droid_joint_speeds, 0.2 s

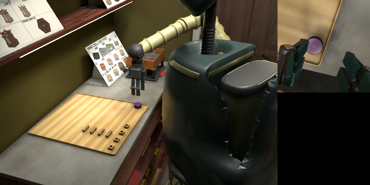R joints 110 44 67 128 -84 -75 54, 560 -106 107, 0 0 -100, 46 -89 0, 62. Torso joints 654. Base. Camera -477 794 828, 66 -58 -47, -67 -74 -3

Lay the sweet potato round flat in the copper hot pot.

[-0.19, -0.16, -0.07, 0.07, -0.25, 0.13, 0.27, 0.45, -0.001, 0.000, 0.000, 0.00]
